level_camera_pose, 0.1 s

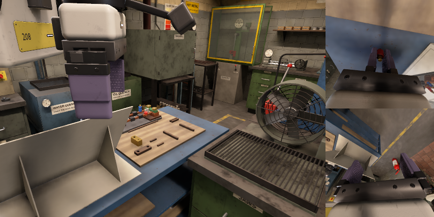R -77 81 255, 0 100 0, 5 0 -100, 94. L -312 481 792, 0 100 0, 69 0 -72, 17. Base. Camera 510, 1 37 93, 100 -3 0
R481520314500600500505500400094 L422620448500600500569500428017 B500500500

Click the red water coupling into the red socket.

L422618448500600500569500428000
